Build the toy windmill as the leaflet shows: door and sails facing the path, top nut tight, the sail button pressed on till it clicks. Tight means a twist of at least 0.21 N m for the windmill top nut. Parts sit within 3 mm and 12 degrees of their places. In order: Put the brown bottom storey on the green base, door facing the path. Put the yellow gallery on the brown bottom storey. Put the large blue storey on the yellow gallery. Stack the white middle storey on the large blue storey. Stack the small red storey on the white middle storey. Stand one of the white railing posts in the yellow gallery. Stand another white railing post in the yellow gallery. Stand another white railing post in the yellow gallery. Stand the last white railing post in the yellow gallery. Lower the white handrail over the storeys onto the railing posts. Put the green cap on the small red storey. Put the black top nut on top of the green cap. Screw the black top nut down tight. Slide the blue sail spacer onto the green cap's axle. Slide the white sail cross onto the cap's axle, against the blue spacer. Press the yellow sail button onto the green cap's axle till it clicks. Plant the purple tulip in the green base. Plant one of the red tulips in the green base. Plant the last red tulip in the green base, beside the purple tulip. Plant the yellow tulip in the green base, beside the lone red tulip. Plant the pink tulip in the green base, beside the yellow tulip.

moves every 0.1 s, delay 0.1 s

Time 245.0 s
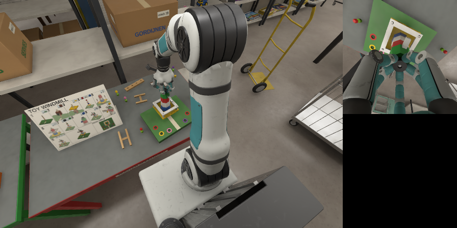C556 R490652396500600500600500501024t500480646i519494646m511516646r488516647l481494647e517535315

R500498500500551500500
R500498500501552500500
R500498500501551500500
R500498500500535500500
R500498500500514500500
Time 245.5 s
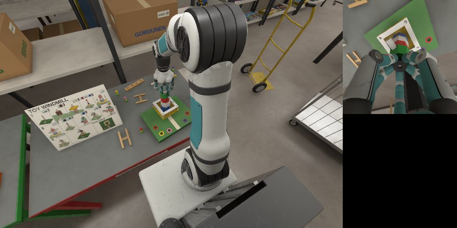C556 R490652397500600500560500420024t500480646i519494646m511516646r488516647l481494647e517535315

Rr509491494
hold
Rt500506497i490505495m494492495r508492495l511502495
Rt500502499i496502498m497497498r503496498l505501498
Rt500499500i501500500m499500500r499500500l499500500
R501498500m500501500
Rt500499500r499500500l499499500
Rt500499500i501500500m500500499r500500499
Rt500497500i502499500m501501499r499502499l498499500
Rt500495500i505498499m504505499r497505499l494498499
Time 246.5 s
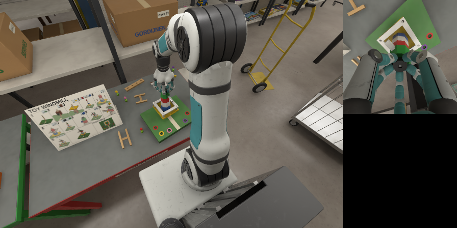C556 R490652397500600500555500417029t500478646i521493647m512518647r486518647l479494647e517535315

Ri504498500m505505500
Rm503503500l496498500
R501499499500499500500
R501499499500483501500i501500500
R501499499501463501500t500499500r501500500
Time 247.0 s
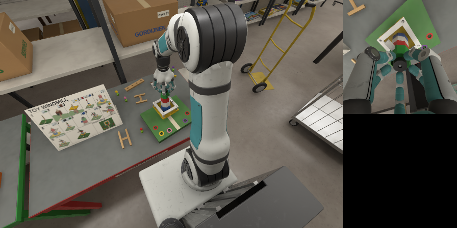C556 R490652397500600500558500419039t500473646i525491647m516522646r483523646l474491646e517535315

R501499499501452500500t500499501
R501499499501449500500
R501499500500449500500
R502499499500449500500
R501499499500449500500
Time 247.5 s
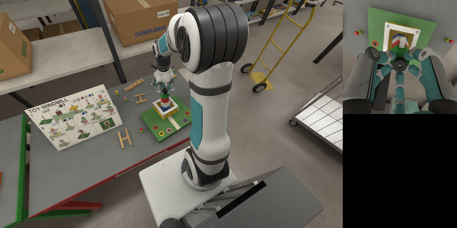C556 R490652397500600500600500496039t500472647i526491647m516522646r484523646l474491647e517534315

R501499499500449500500
R501500500500449500500
R501500500500450500500
R501499499501450500500
R501499499501449500500
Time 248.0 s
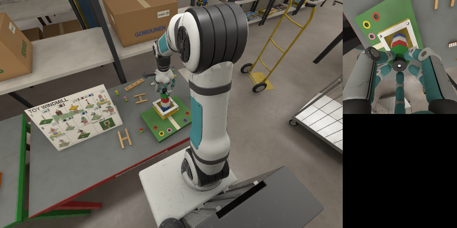C556 R491652397500600500561500579039t500472647i526491647m516522646r484523646l474491647e517535315

R501499499500449500500
R501499500500449500500
R501499500500449500500
R501499499500449499500
R501499499501449499500
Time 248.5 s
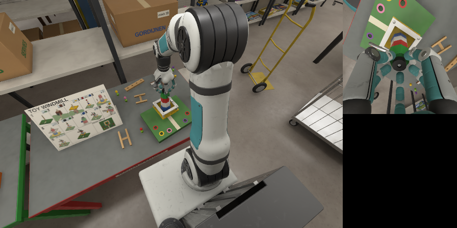C556 R490652397499600500469500595039t500472647i526491647m516522646r484523646l474491647e517534315

R501499499501449500500
R502499498500449500500
R502499499500450500500
R501499499500450500500
R501499500500449500500
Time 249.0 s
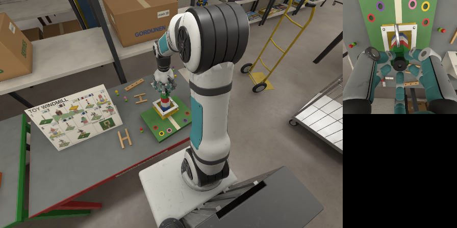C556 R491652397499600501404499529039t500472647i526491647m516522646r484523646l474491647e517534315

R501499500500449500500
R501500499501449500500
R501500499501449500500
R501499499501449499500
R501499500500449499500
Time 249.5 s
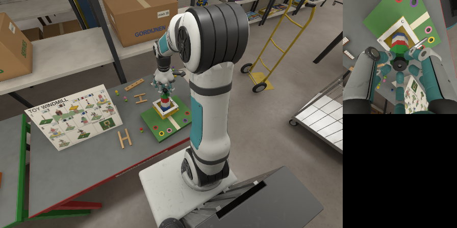C556 R490652397499600501422500438039t500472647i526491647m516522646r484523646l474491647e517534315

R501499500500449500500
R501499499500450500500
R501499498501452500500t500502499i499500500l501501500
R501499499500468500500t500506499i495502500m498497500r502497500l504502500
R501499499500488500500t500505500l505502500
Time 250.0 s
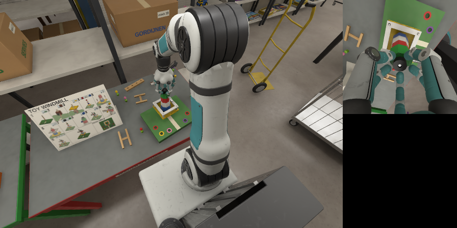C556 R490652397500600501501501400038t500474646i526492647m516522646r484522646l474492647e517534315

Rt500504500i495502500m498497500r502496500l505501500
Rt500504500i495502500m498496500r502496500l505501500
Rt500501500i495502500m498496500r502496500l505502500
Rt500499500i495502500m497496500r503496500l505502500
Ri500500499m498499500r503496500l500500499
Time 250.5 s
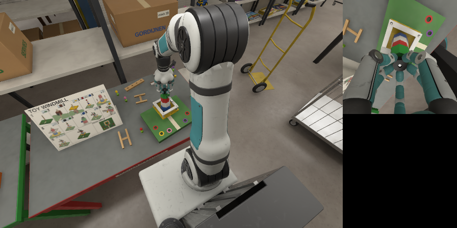C556 R490652397500600501506501400028t500478647i519494648m513517647r487517647l481494648e517534315

Rt500504498i495501497m498498498r502498498l505502497
R501500500t500508497i490503495m495494496r505494496l510503495
R501500500500502500500t500510496i485505493m493490494r507491493l514505493
R501499499500519501500r507490494
R501499499500539501500
R501499499500550500500i487505493r506490494
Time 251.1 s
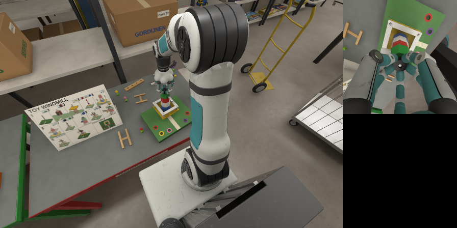C556 R490652397499600501494500400025t500480646i519494647m512517646r489517646l482494647e517534315

R501499499500552500500
R501499499500553501500
R501499499499552501500
R501499499499551500500
R501499499500551500500
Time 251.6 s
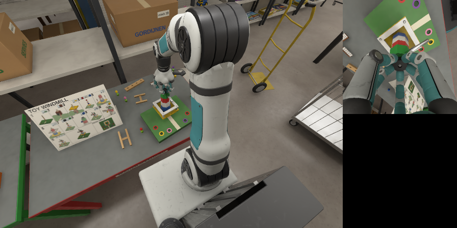C556 R490652397499600501415500448025t500480646i518494647m512517646r489516646l482494647e517534315

R501499499500551501500
R501499499500551501500
R501499500500551500500
R501499500500551500500
R500499500500551501500
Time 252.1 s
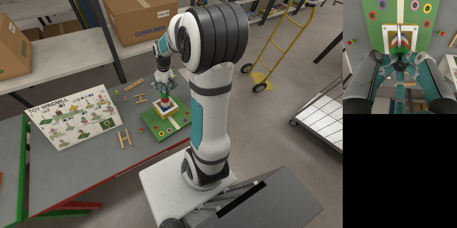C556 R491652397500600501409500541025t500480646i518494647m512517646r489517646l482494647e517534315

R500499500500551501500i487506493r505490494
R500498500500551501500
R500498500500551501500
R500499500500551501500
R501499500500551500500
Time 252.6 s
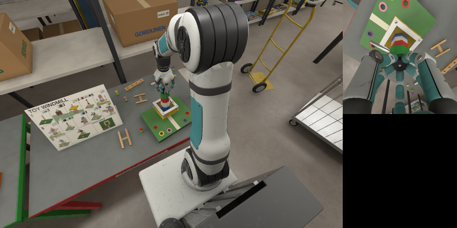C556 R491652397500600500481500598025t500480646i518494647m511517646r488516646l482494647e517534315

R501498500500551500500
R501499500500551500500
R501499500500551501500
R501498500500551501500
R501498500500551500500
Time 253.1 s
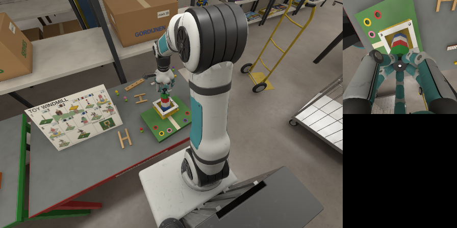C556 R491652397500600500570500571025t500480646i518495647m511517646r488516646l482494647e517535315

R501498500500551500500
R501498499500550500500
R501498499500550500500
R501499499500551500500
R501499499500552500500t500508496r505490495l513505493
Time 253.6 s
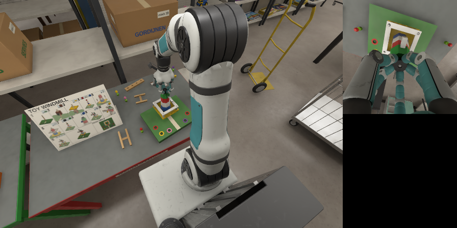C556 R490652397500600500599500484025t500480646i518495647m511517646r488517646l482494647e517535315

R501498499500552500500
R501498499500546500500
R501499499500527500500
hold
hold
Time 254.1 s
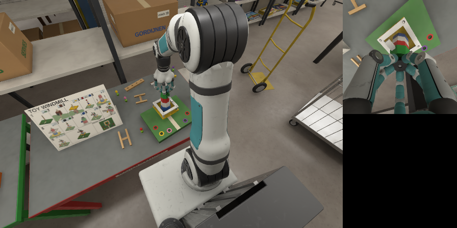C556 R490652397500600500556500417025t500480646i518495647m511517646r488517646l482494647e517534315

Ri488505494m495491495r505491496l511505494
Rt500503498i495502497m498496498r502496498l505502497
Rt500499500i500499500m500500501r500500499l500499500
Rm500501500r500501500
Ri501500500m500501500r499501500l499500500
Rt500499500m501501499
Rt500498500i502500500r499501500l498500500
Rt500494500i506498499m503504500r497504500l494498500
Rt500495500i506498499m504504500r497504500
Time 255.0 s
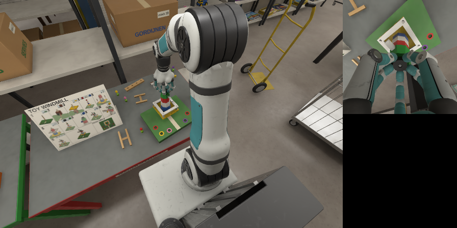C556 R490652397500600500555500417030t500477646i521494647m513519646r487519646l479493647e517534315

Rt500497500m503502500
Ri502499500
R501499499500484500500
R501500499500462500500
R501500499500450500500
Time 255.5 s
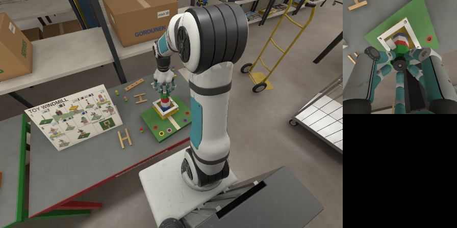C556 R490652396500600500569500428039t500473646i526492646m516522646r484522646l474492647e517534315

R501500499500448500500
R501499500500448500500
R501499500500448500500
R501499500500449500500
R501499499500449500500
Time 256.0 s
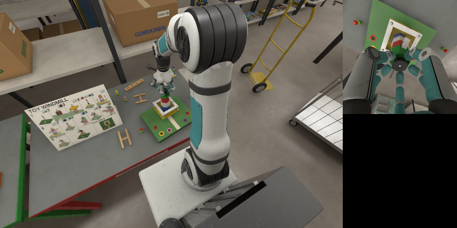C556 R490652397500600500599500517039t500473646i526492646m516522646r484522646l474492647e517535315

R501499499500449500500
R501499499500449500500
R501499499500449500500
R501500499500449500500
R501500499500449500500
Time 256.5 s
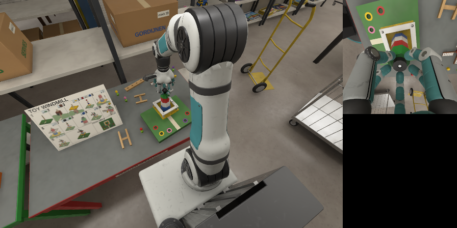C556 R491652397500600500542500591039t500473646i526492646m516522646r484522646l474492647e517535315

R501499500500450500500
R501499500500450500500
R501499500500449500500
R501499499500449500500
R501499499500449500500
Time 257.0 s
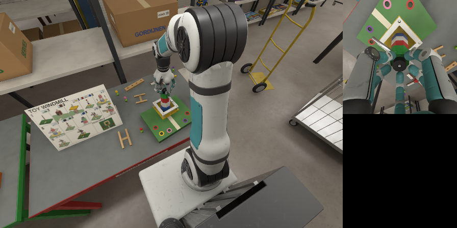C556 R490652397500600500450500586039t500473646i526492646m516522646r484522646l474492647e517535315

R501499499500449500500
R501499500500449500500
R501499500500449500500
R501499499500449500500
R501499499500448500500
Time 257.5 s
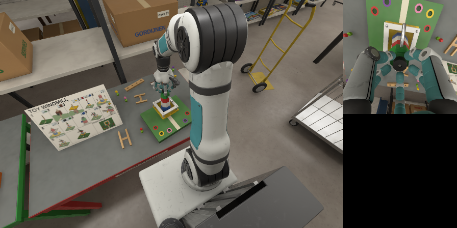C556 R490652397500600500400500508039t500473646i526492646m516522646r484522646l474492647e517535315

R501499499500448500500
R501499499500448500500
R501499499501448500500
R501499499501448500500
R501499499500447500500
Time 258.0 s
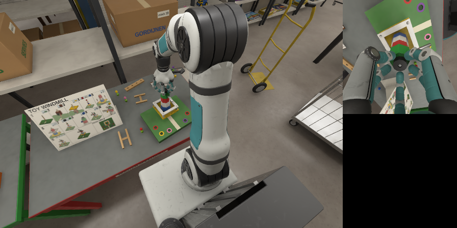C556 R490652397500600500438500421039t500473646i526492646m516522646r484522646l474492647e517534315

R501499500500447500500
R501500500500456500500t500503500i498500500m499498500r501498500l504501499
R501500499500476500500t500505500i496501500m498497500r502496500l506502499
Rt500505500i496501500m497497500
Rt500505500i495501500m497497500r503496500l505501500
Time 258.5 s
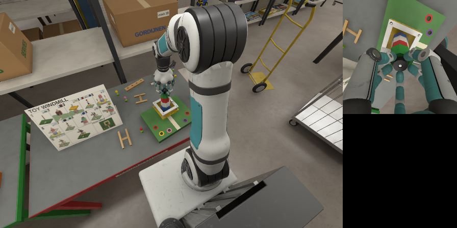C556 R490652397500600500505500400033t500476647i524492647m515520646r485520647l478493646e517535315

Rt500505500i495501500m497497500r503496500l504501500
Rt500505500i495502500m498496500r503496500l504501500
R501499499500508500500t500499500i500500499m501500500r503496500l499500500
R501499499500527500500t500502499i497501499m499498499r501499499l502501499
R501500499500544500500t500506497i493502496m495494496r503495496l507502496
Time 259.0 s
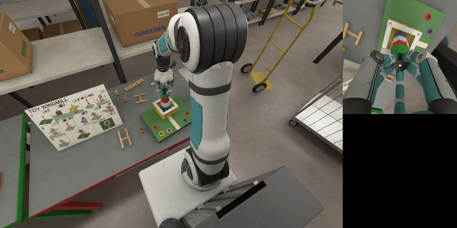C556 R490652397500600500495500400027t500479647i521493647m514518647r489516647l480494647e517535315

R501499499500550500500t500510495i489504494m492491494r505491494l512504494
R501499499500551500500t500511495i487504494m492490494r506489494l512504494
R501499499500551500500
R501498499500551500500i488504495
R501499499500551500500
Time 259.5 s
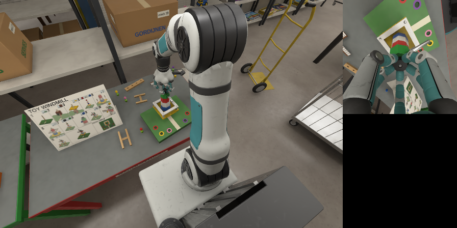C556 R490653397500600500416500445024t500480647i519494646m512517646r489516646l482494646e517535315

R501499499500552501500
R501498498500553501500
R501498498500554500500
R501499499500553500500
R500499499500552500500
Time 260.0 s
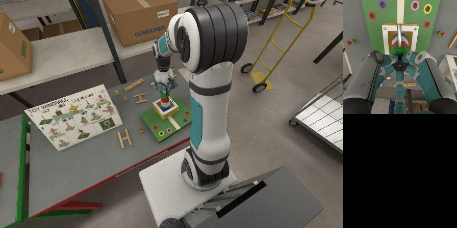C556 R491653397500600500409500541024t500480647i519494647m511518646r489516646l482494646e517534315

R500498499500552500500i489502494m495489495
R500499499500551501500
R500499499500551501500
R500499499500551500500
R500499500500551500500
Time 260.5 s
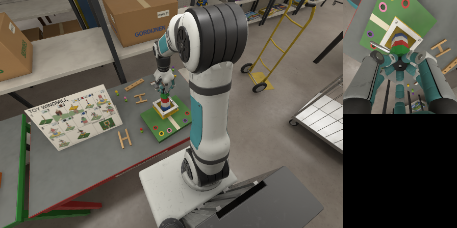C556 R491653397500600500482500598024t500480647i519494646m512517646r489516646l482494646e517535315

R500499500500551500500
R500499500500551500500
R500499500501551500500
R500499500501551501500
R500498500500550501500
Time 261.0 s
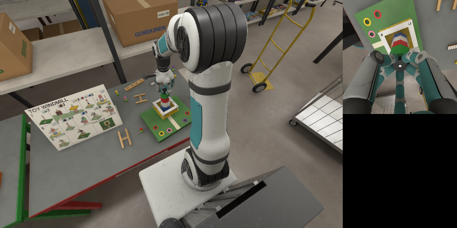C556 R491653397500600500571500571024t500480647i519494646m512517646r489516646l482494646e517535315

R500498500500550500500
R500499500500551500500r505489494
R500498500501551500500
R500498500501551500500
R500498500500551500500
